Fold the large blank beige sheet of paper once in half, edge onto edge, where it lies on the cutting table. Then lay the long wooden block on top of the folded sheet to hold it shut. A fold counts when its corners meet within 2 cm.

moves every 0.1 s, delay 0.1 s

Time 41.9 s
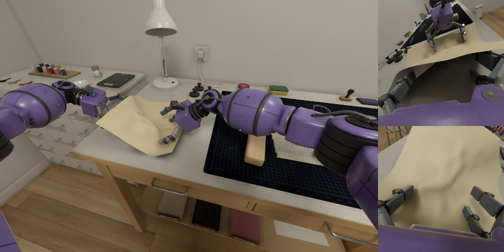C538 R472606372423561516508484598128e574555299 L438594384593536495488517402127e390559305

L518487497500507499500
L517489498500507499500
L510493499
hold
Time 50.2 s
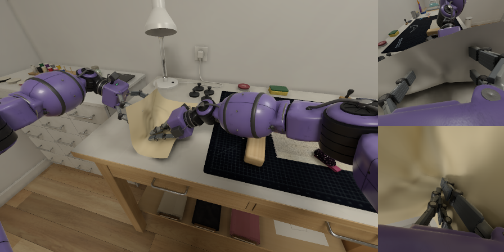C538 R465608368417553518552585489002e573548301 L456587380591537481480500402127e394558308

L465511508510498496500
L466514507508495499500
L468516507506492502500
L472517507503491504500
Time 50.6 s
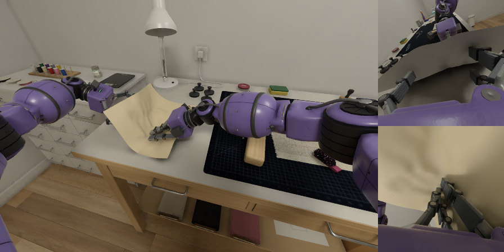C538 R465608368417553518552585489002e573548301 L441592384594534490484516403127e391560306

L476515505501492504500
L486510503
hold
hold
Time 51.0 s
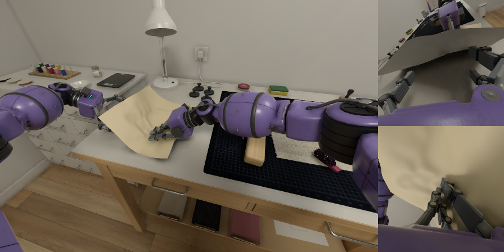C538 R465608368417553518552585489002e573548301 L432597386593537499492517402127e390560304

hold
hold
hold
hold
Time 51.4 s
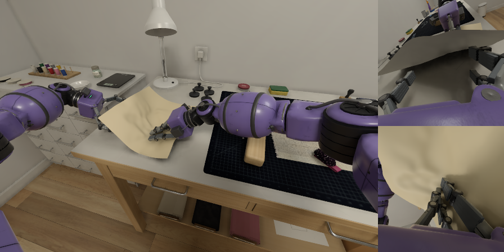C538 R465608368417553518552585489002e573548301 L432597386593538499492517402127e389560304

L500500500500499500500
hold
L500500500500500500500
hold
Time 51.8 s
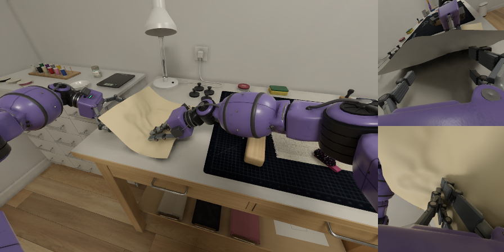C538 R465608368417553518552585489002e573548301 L432597386593538500493517402127e389560304

hold
hold
hold
hold
R500493501
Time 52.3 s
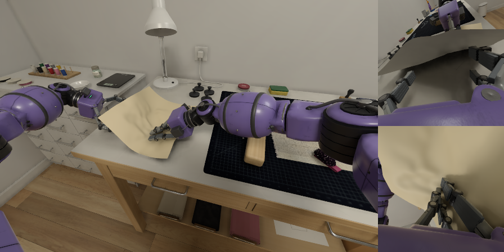C538 R465608368417553518552585489002e573548301 L432597386593538500492517402127e389560304

R499485501500501500500
R495481500500504500500
R490484499500507500500
R489490501500507500500
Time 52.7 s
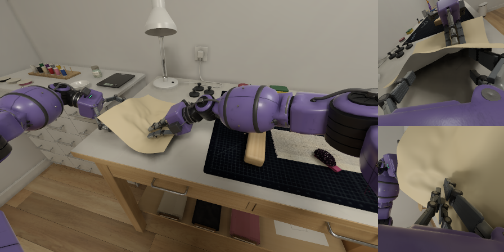C538 R463601368418553522551585486003e572541301 L432597386593538499492517402127e389560304

R491498501500505500500
R494506501
R497512500500501500500
R499514500
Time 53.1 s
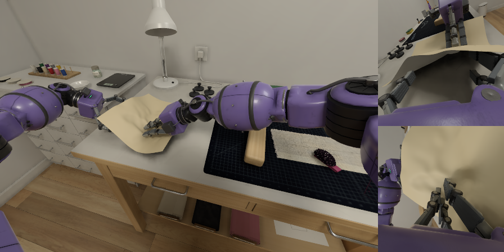C538 R460603368419553526550585484003e570540302 L432597386593538500492517402127e389560304

R500513500
R500511500
R500510500
hold
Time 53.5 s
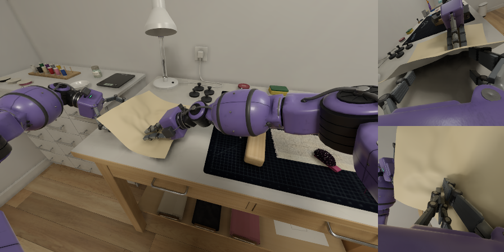C538 R460607369419553527550585484002e570543302 L432597386593538500492517402127e389560304

hold
R499503500
hold
hold
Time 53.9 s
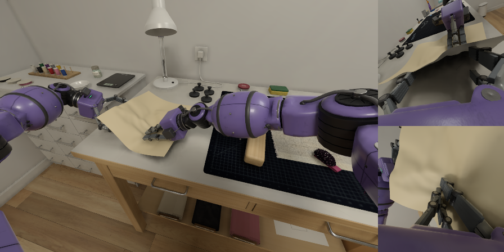C538 R460608369419553527550585484002e570544302 L432597386593538500492517402127e389560304

hold
hold
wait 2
L505491503499500499500
L511482504497500497500
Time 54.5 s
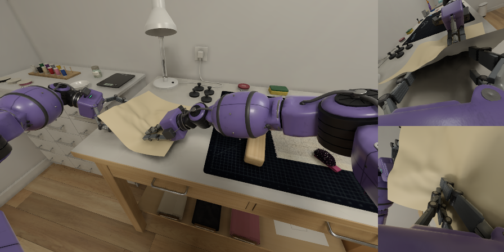C538 R460608369419553527550585484002e570544302 L433595386593537499493517402127e389560304

L516480502496502496500
L518483498496504496500
L521486495496506496500
L523489492495508496500
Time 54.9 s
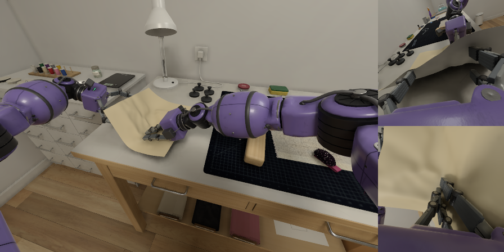C538 R460608369419553527550585484002e570544302 L441587385595532492488511401127e392559307

L525491490496509498500
L525494490496510501500
L525496491497510503500
L525498491497510504500
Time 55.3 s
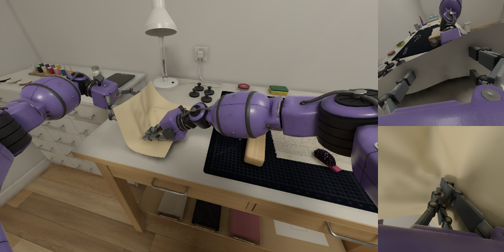C538 R460608369419553527550585484002e570544302 L452585381592531477474505404127e397559311

L523500491497508506500
L522503491498506507500e504492505
L520504492498503509500
L517504493498501509500
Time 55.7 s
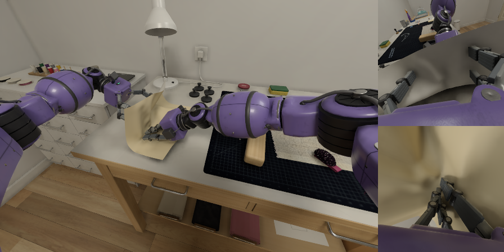C538 R460608369419553527550585484002e570544302 L462586377586540468465499406127e400556313

L510502496499500506500
L503500499
hold
hold
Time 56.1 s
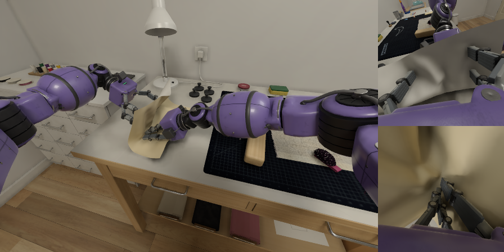C538 R460608369419553527550585484002e570544302 L464586376583545468465497406127e399555313

hold
hold
hold
R501495499
R503489498 L501500499
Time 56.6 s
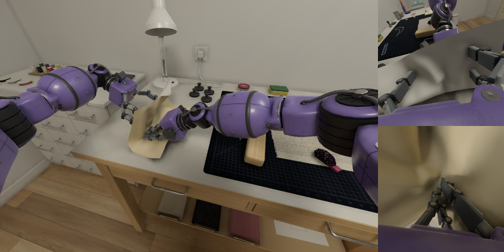C538 R460607368419553526550585484002e570543302 L464586376584544468465497406127e399555313

R510486497 L505502498500501502500
R519488493 L509504497501503504500
R528490488500503499500 L512505496501505505500
R535492485499505498500 L512506495501505505500
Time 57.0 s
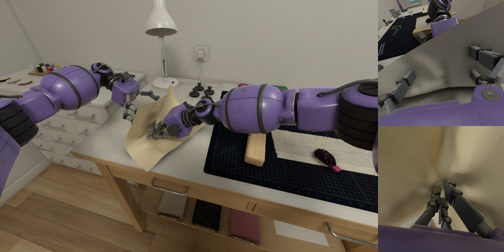C538 R468602365420553528551585483003e578536299 L468587375580548465461496408127e401554314

R540493482499503498500 L510507495501506504500
R544494480499501498500 L508507496501506504500
R547495480498500496500 L509509497500505505500
R546493481497499494500 L509511497500504506500
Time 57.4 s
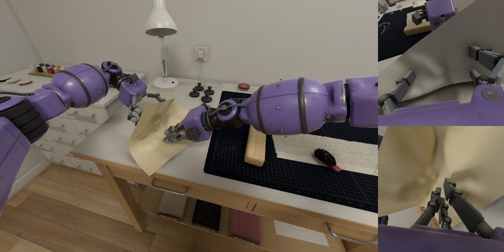C538 R487599357424557530553582479003e592526291 L472591373573554459454494411127e405555317

R539490482497499492500 L508513497500504506500
R531489484496499491500 L506515497499504506500
R517488488496499490500 L505516498498503507500
R507490493496500490500 L504516499498502507500
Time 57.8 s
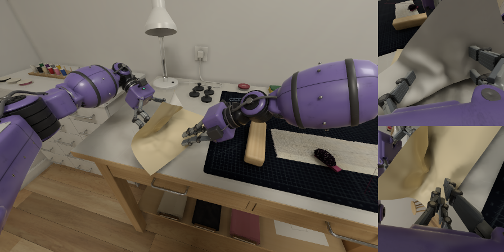C538 R500595350431567527563574476003e597512284 L475597372565560454450488414127e410555320

R501493497497500493500 L502510499499501504500
L500504500
hold
hold
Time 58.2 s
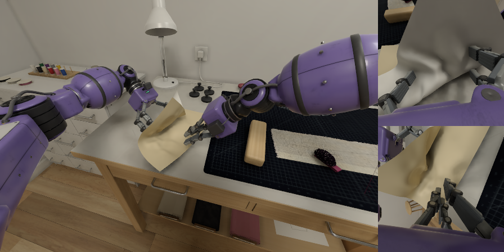C538 R500593349435572525567570474003e593506284 L475600372563562453450486415127e412556321

hold
R500500500 L500500500
hold
hold
hold
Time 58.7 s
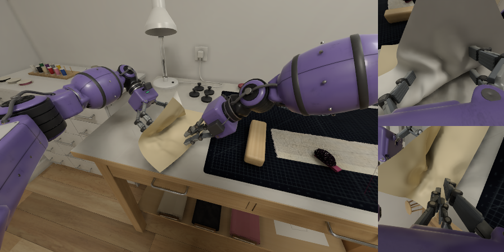C538 R500593349435572525567570474003e593506284 L475600372563562453450486415127e412556320

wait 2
R499502500501501501500
R496510503504505508500
R493519506506510515500
R494523506506510514500
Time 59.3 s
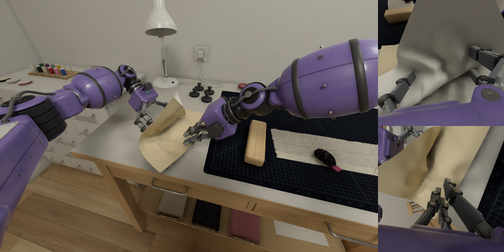C538 R499596350431566531560575474003e597513284 L475600372563562453450486415127e412556321

R496521504505507511500
R497517501504503507500
R500516500502501503500
R500513500
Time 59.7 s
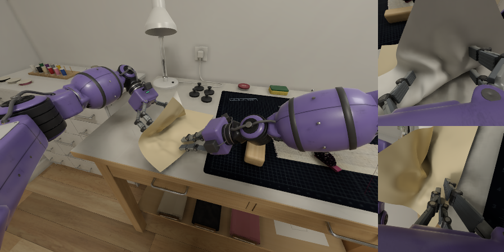C538 R497604351426553541547585474003e601527284 L475600372563562453450486415127e412556320

R500512500 L499498501
R500508500 L494490502500498497500
L489481504501496493500
L483478506501495491500
